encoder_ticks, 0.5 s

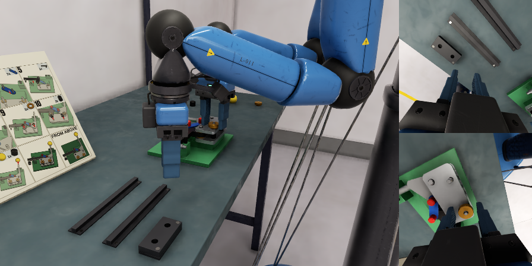R joints -46 2 104 0 -106 146, 333 43 88, -1 -1 -100, -98 18 1, 45. L joints 35 -15 125 0 -110 -1, 287 361 115, 0 0 -100, 57 -82 0, 32. Torso joints 819. Base. Camera 36 794 379, 38 -85 -37, -91 -42 3
1530,2068,3229,2050,839,3709,45,2448,1876,3474,2049,797,2042,32,819,0,0,2048

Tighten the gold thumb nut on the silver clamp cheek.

1530,2069,3230,2050,838,3710,39,2448,1876,3474,2049,797,2042,32,819,0,0,2048
